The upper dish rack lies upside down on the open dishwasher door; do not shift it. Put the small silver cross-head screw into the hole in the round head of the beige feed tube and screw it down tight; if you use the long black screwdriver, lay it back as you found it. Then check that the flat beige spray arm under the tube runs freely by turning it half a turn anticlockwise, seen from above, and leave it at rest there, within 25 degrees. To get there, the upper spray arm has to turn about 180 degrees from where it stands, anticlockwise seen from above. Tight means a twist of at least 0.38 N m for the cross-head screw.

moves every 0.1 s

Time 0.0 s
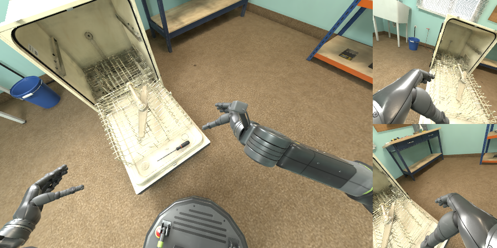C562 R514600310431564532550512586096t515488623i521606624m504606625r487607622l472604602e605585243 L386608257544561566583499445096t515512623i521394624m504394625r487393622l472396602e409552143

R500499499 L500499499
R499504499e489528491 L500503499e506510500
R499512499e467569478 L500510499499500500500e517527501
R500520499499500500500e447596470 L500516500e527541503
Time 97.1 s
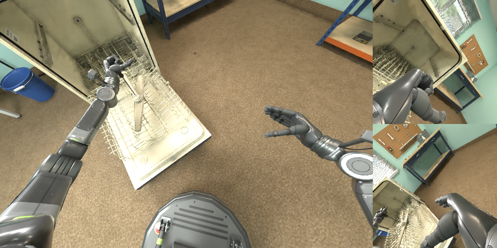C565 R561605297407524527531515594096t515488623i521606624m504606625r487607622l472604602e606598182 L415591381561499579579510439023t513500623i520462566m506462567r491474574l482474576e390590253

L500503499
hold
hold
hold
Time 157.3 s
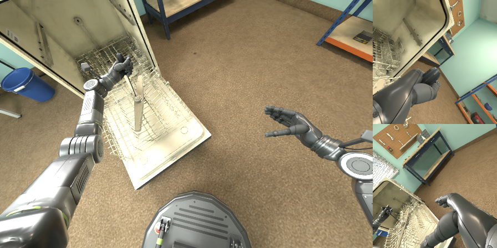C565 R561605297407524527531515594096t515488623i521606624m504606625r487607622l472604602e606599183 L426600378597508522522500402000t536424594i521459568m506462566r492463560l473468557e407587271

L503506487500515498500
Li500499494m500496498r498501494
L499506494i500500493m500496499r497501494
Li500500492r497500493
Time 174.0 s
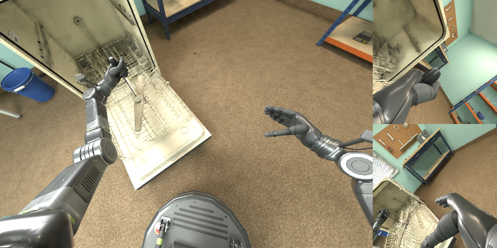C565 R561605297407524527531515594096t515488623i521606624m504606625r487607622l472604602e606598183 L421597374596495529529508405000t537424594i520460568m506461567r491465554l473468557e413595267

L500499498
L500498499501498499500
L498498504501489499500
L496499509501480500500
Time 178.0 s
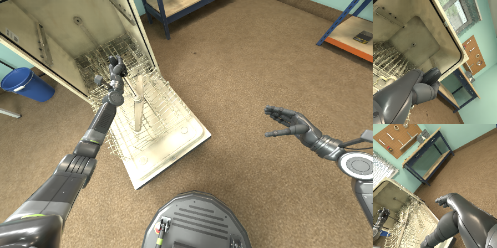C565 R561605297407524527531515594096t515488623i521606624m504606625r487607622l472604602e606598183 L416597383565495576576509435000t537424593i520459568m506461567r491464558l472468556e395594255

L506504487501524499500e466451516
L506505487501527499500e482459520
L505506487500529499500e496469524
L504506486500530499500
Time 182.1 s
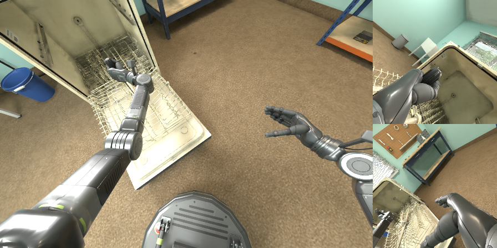C565 R561605297407524527531515594096t515488623i521606624m504606625r487607622l472604602e606598182 L397597384460494592591509540000t537424594i520460567m505462567r491464554l472467557e437594274

L500503499
L500505500501502500500
L505507501501514500500
L511507502501527499500
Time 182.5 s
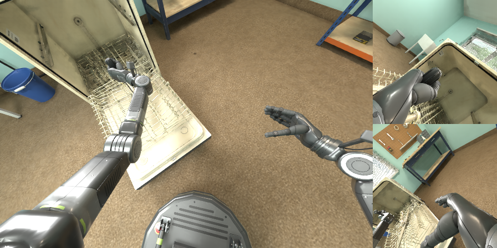C565 R561605297407524527531515594096t515488623i521606624m504606625r487607622l472604602e606599183 L399597386471495596595509529000t537424594i520460568m505462567r491464554l472467557e435597273

L515506500501535499500e465530459
L516505498502538500500
L517504496502538500500
L516503494502537500500
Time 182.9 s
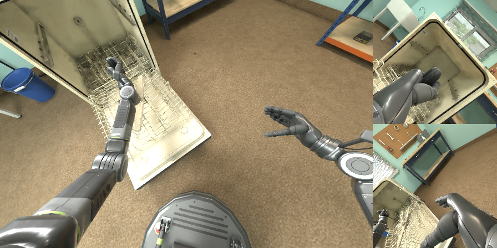C565 R561605297407524527531515594096t515488623i521606624m504606625r487607622l472604602e606599183 L407597386521495598598508480000t537424593i520460568m505461567r491464554l472467557e421605258

L514503493502532500500
L511503493502526499500
L510503493501522499500
L510503493501522499500
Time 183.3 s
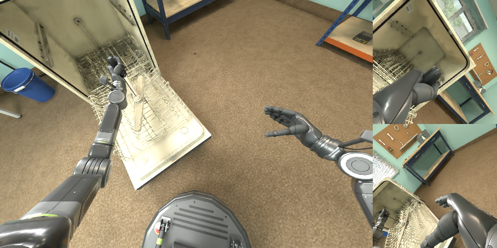C565 R561605297407524527531515594096t515488623i521606624m504606625r487607622l472604602e606599183 L413597384552495585585508449000t537424593i520459568m505461567r491464554l472467556e408603254

L510503491501522500500i500499495m500498496r499498505
L508503489501522499500i500499494m501498495r498498505
L507503488501522499500i500500493m501499494r497498505
L506503488501525499500m501499492r497496504
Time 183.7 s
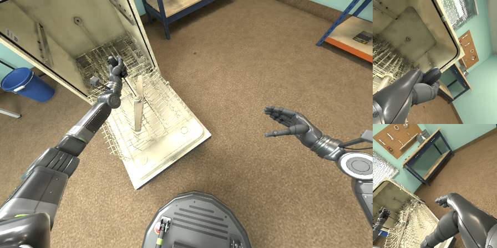C565 R561605297407524527531515594096t515488623i521606624m504606625r487607622l472604602e606599183 L417597381574495568568508427000t537423593i520459568m506462567r489464558l472467556e389586256

L506504487501528499500i501500492m501499492r498495504
L505505486501530499500i502500492m500499492r500494502
L504506486500529500500
L503506487500528500500
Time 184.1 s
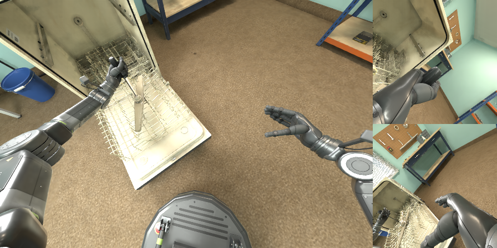C565 R561605297407524527531515594096t515488623i521606624m504606625r487607622l472604602e606599183 L420597375593494536536509407000t537424593i520459568m506463566r489461563l472468556e386572265

L502506487500526500500
L501504490499518500500i500499494m499496498r502501494
L500502493i500500493m499496499r503501494
L499500495i500500492m498495500r503500493
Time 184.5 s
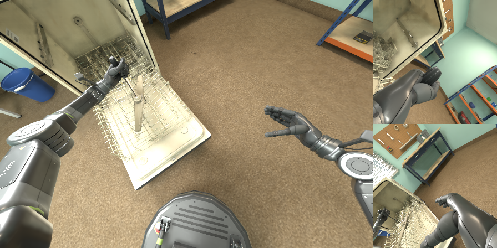C565 R561605297407524527531515594096t515488623i521606624m504606625r487607622l472604602e606598183 L421597372598495518518508402000t537423593i520459568m505462567r491463561l472468556e393571272

L499499497501500499500r502498492
L498499502501490499500m499497497r501499492
L496499507501479500500i501500492m500498494r499498494
L494499509501474500500
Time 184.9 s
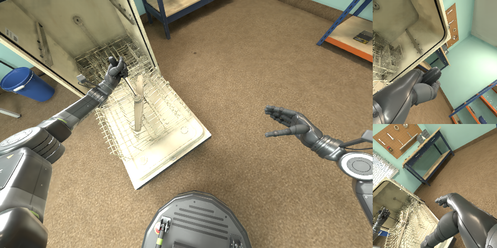C565 R561605297407524527531515594096t515488623i521606624m504606625r487607622l472604602e607598182 L420597375593494536537508407000t537424593i520459568m504461567r492464555l472468556e387571266

L494499510501473500500
L495499510500473501500e501526481
L495499508500476501500i501499495m502498496r498497505e509533483
L495499506501479501500i501499494m503498495r497497504e519539485
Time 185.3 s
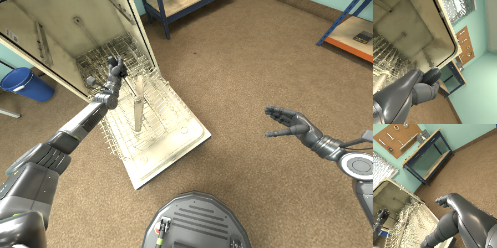C565 R561605297407524527531515594096t515488623i521606624m504606625r487607622l472604602e606598182 L417597380574494567567508426000t537424593i520459568m505461567r491464556l472467556e386580258

L495499505501480500500i501500493r496497504e530545487
L495498505501480500500i502500492m502498494r497495504e543548489
L493498504501481500500r498494503e548543493
L492498503501481500500m500498494r501495501e541529499
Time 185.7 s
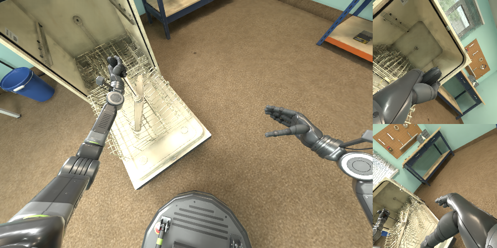C565 R561605297407524527531515594096t515488623i521606624m504606625r487607622l472604602e606598182 L413597383555494584584508446000t537424593i520460567m507462566r488462562l472467556e400598252

L492498503501481500500
L492498504500480500500
L489498504500474500500
L485498504500467500500
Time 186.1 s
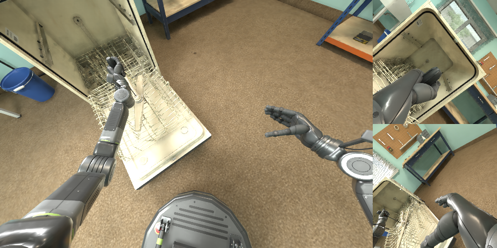C565 R561605297407524527531515594096t515488623i521606624m504606625r487607622l472604602e606598182 L408597385525494597597508475000t537424593i520460567m506462566r489461563l472467556e412604255

L484499502500463500500
L484499499500463500500
L485499497500463500500
L485499496501464500500
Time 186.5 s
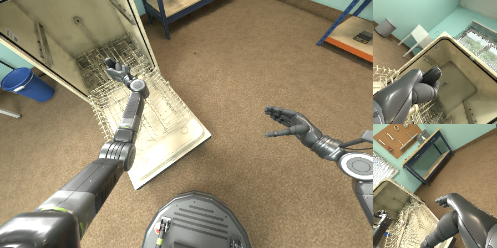C565 R561605297407524527531515594096t515488623i521606624m504606625r487607622l472604602e606598182 L399597385474494597596508526000t537424593i520460567m506462566r489461563l472467556e429601267

L491498496501476500500
L497498497501490500500
hold
L499498499501499500500
